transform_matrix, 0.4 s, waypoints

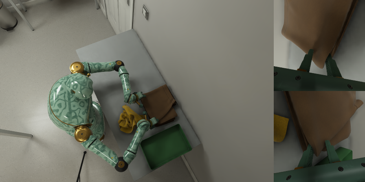R 665 -218 839, 60 18 -78, 75 23 62, 32. L 604 -1 840, 61 18 -78, -74 -22 -63, 33. Base. Camera 391 -391 2224, 12 31 -94, 98 -19 6
right matrix: -0.290 0.747 0.598 0.665 0.957 0.229 0.178 -0.218 -0.004 0.624 -0.781 0.839; gripper: 0.032
left matrix: 0.281 -0.744 0.606 0.604 -0.960 -0.218 0.177 -0.001 0.000 -0.632 -0.775 0.840; gripper: 0.033
base: 0.000 0.000 0.000

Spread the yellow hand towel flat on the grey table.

right matrix: -0.291 0.775 0.561 0.622 0.957 0.239 0.166 -0.231 -0.005 0.586 -0.811 0.848
left matrix: 0.285 -0.769 0.573 0.560 -0.958 -0.232 0.166 -0.014 0.005 -0.596 -0.803 0.850
